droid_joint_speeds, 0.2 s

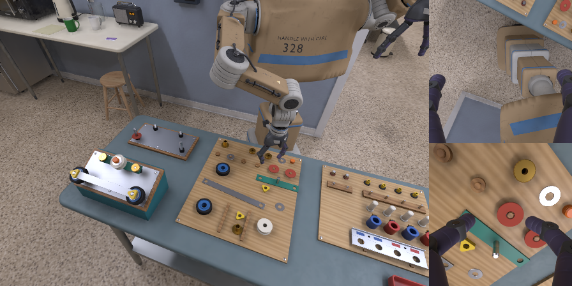R joints 84 17 -110 99 -69 -9 67, 338 -156 954, 0 0 -100, -25 97 0, 58, tips 0 -38 146, 0 37 146. L joints 149 27 -102 113 -85 54 -97, 282 202 1341, 0 0 -100, 0 -100 0, 126, tips 0 75 146, 0 -74 147. Torso joints 663. Base. Camera 915 -449 1653, -70 8 -71, 11 99 0

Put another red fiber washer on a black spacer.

[-0.12, -0.27, -0.04, -0.41, 0.06, 0.02, -0.15, 0.54, 0.000, 0.000, 0.000, 0.000, 0.000, 0.000, 0.00, 0.00, 0.00, 0.00, 0.00, 0.00, 0.00, 0.00, 0.000, 0.000, 0.000, 0.000, 0.000, 0.000, 0.000, 0.000, 0.000, 0.00]
